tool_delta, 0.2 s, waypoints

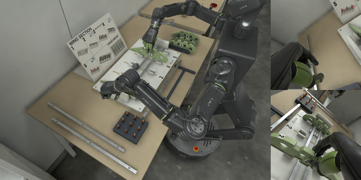R 100 730 905, -2 100 -5, -51 -5 -86, 7, tips 15 36 124, 24 57 125, 6 58 125, -10 42 56, -22 42 51. L -112 698 508, -1 100 -1, 90 1 -43, 12, tips 15 -28 125, 15 -65 125, 7 -44 74, -10 -40 66, -21 -39 60. Base. Camera 884, 0 78 62, 100 0 0

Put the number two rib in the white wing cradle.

R487553502500499501493t502520492i498489496m500491495r500500500l500500500 L500500500500500500499t500500500i500500500m500500500r500500500l500500500 B500500500
